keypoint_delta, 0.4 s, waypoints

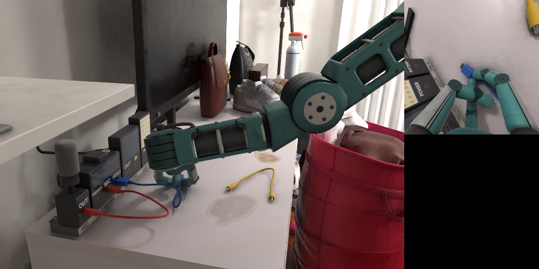R -55 388 791, 3 82 57, -4 57 -82, 19, tips 0 29 107, 10 6 151, -10 6 152. Base. Camera 405, 0 33 94, 100 0 0

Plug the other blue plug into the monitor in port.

R500503501501504496502498505t500501499i496498497m503498498
